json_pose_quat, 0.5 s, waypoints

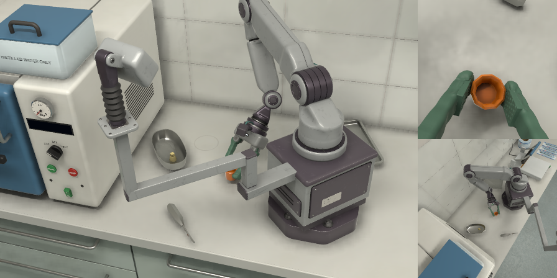R 198 125 46, -15 67 -72, 98 22 0, 32. Camera -782 659 1038, 71 -34 -62, -47 -88 -5
{"arm": {"position": [0.198, 0.125, 0.046], "rotation": [0.290, -0.581, -0.724, -0.231], "gripper": 0.032}}

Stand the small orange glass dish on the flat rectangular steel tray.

{"arm": {"position": [0.185, 0.048, 0.055], "rotation": [0.331, -0.352, -0.866, -0.129], "gripper": 0.024}}
